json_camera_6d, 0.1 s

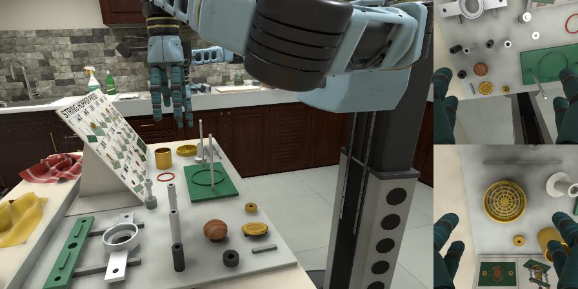R -124 -93 955, 4 94 34, 22 32 -92, 101, tips 19 -59 131, 19 59 132, -19 59 132, -19 -59 132. L -93 -78 517, 4 94 34, -5 -34 94, 112, tips 19 66 131, 19 -66 131, -19 -66 131, -19 66 131. Base. Camera 377, -4 -94 -34
{"right": {"position": [-0.124, -0.093, 0.955], "rotation": [0.975, -0.114, 0.189, 0.217, 0.323, -0.921], "gripper": 0.101, "thumb": [0.019, -0.059, 0.131], "index": [0.019, 0.059, 0.132], "middle": [-0.019, 0.059, 0.132], "ring": [-0.019, -0.059, 0.132]}, "left": {"position": [-0.093, -0.078, 0.517], "rotation": [-0.998, 0.059, -0.033, -0.051, -0.335, 0.941], "gripper": 0.112, "thumb": [0.019, 0.066, 0.131], "index": [0.019, -0.066, 0.131], "middle": [-0.019, -0.066, 0.131], "ring": [-0.019, 0.066, 0.131]}, "base": [0.000, 0.000, 0.000]}

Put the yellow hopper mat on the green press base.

{"right": {"position": [-0.122, -0.058, 0.967], "rotation": [0.975, -0.114, 0.189, 0.216, 0.323, -0.921], "gripper": 0.101, "thumb": [0.019, -0.059, 0.131], "index": [0.019, 0.059, 0.131], "middle": [-0.019, 0.059, 0.131], "ring": [-0.019, -0.059, 0.131]}, "left": {"position": [-0.093, -0.078, 0.517], "rotation": [-0.998, 0.060, -0.033, -0.051, -0.336, 0.941], "gripper": 0.112, "thumb": [0.019, 0.066, 0.131], "index": [0.019, -0.066, 0.131], "middle": [-0.019, -0.066, 0.131], "ring": [-0.019, 0.066, 0.131]}, "base": [0.000, 0.000, 0.000]}
